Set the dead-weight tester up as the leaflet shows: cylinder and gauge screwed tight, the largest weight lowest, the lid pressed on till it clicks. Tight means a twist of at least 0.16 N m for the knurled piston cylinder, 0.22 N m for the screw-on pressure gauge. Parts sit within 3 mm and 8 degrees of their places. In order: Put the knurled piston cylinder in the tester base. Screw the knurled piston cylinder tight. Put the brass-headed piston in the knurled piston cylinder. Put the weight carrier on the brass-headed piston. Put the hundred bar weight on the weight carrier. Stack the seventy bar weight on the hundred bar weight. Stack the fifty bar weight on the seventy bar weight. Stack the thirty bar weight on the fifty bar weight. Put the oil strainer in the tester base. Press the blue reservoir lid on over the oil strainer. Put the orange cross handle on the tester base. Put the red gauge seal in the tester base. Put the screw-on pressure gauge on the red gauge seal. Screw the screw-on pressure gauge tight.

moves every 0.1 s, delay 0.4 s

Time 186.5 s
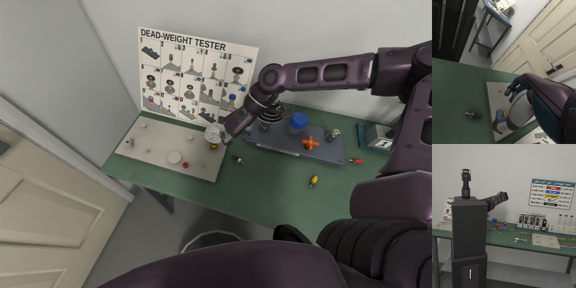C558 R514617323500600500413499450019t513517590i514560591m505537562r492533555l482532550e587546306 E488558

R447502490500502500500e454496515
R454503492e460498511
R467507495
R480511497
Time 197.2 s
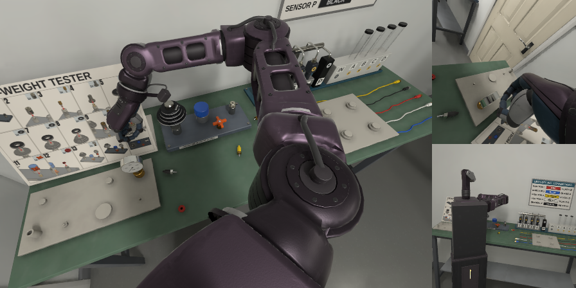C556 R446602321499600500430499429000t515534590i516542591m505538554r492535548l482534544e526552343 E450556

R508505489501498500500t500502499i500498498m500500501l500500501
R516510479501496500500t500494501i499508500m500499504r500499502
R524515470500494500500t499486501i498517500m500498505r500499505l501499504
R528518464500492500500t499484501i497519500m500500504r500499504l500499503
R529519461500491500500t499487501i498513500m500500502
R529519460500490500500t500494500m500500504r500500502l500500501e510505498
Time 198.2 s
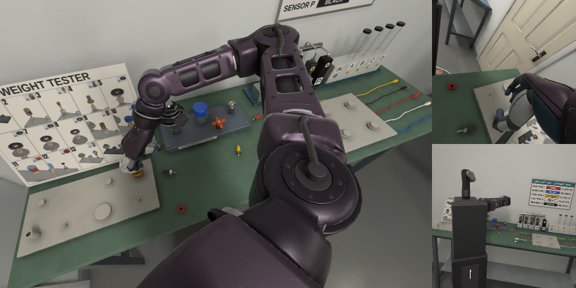C556 R458610305499600501439500421020t513517591i514562591m506537559r492534553l482533547e532555342 E450556

R520512475500492500500
R515508481500493499500
R508505490500495500500
R503503496
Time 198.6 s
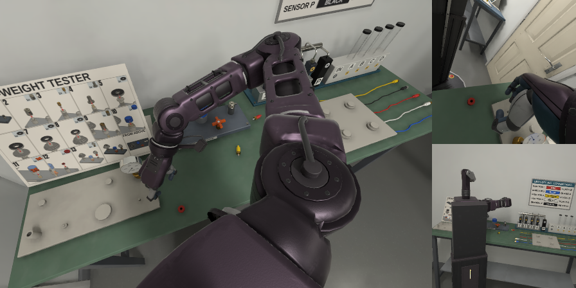C556 R469618291499600501450500413021t513516590i514563591m505536562r492534555l482533549e535558342 E450556

R500502499
hold
hold
hold
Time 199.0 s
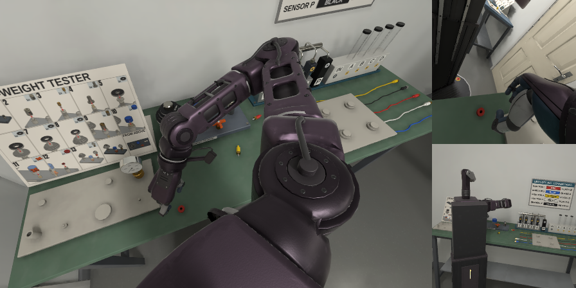C556 R475621285499600500458500409021t513516590i514563591m505536562r492534556l482532550e536561341 E450556

R499512500500500499500
R499525500
R500536500e494514499
R500539500
R500537500
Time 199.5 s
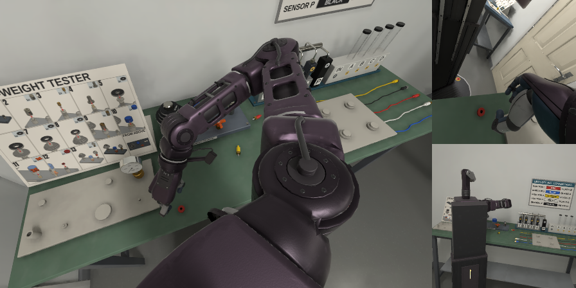C556 R475621285499600500458500409021t513516590i514563591m505536562r492534556l482532550e536561341 E450556

R499531499
R499524498
R500517498
R500510499
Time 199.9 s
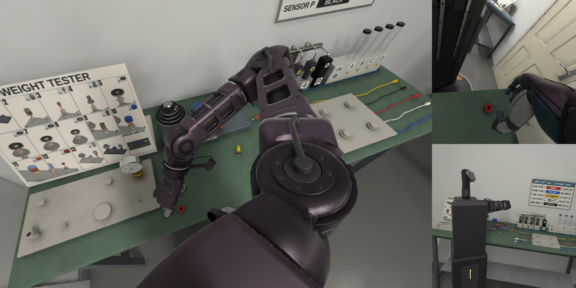C556 R475633285500600500458500409021t514516590i514563591m505536562r492534556l482532550e533566341 E450556

hold
hold
hold
R500501499
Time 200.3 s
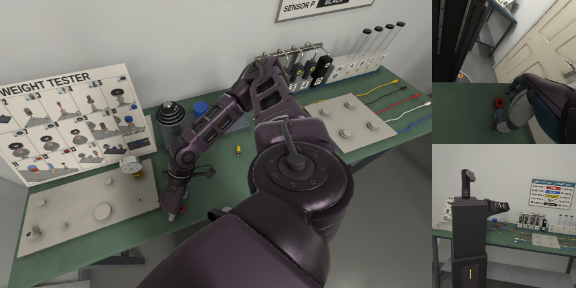C556 R475644285500600500458500409021t514516590i514563591m505536562r492534556l482532550e531571340 E450556

R500503499
R500504499
R499504500
R499503500
R499504499
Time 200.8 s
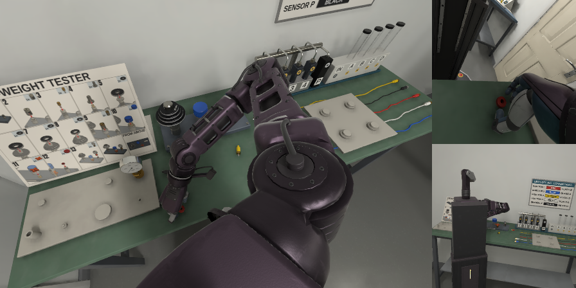C556 R475645285500600500458500409021t514516590i514563591m505536562r492534556l482532550e531572340 E450556

R500503499
R500500499
hold
Ri500500502
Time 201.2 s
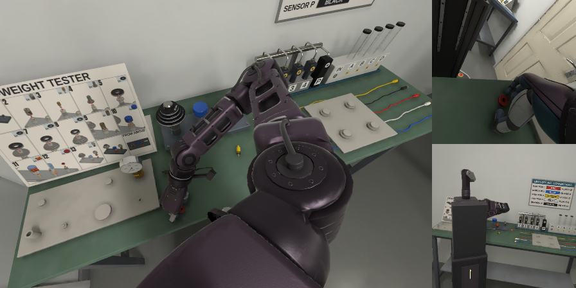C556 R475646285500600500458500409021t514516590i514563591m505536562r492534556l482532550e531572340 E450556

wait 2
Ri500501501
Rt501505500i501496500
Ri501495500
R500500500
Rt500502500i500495500
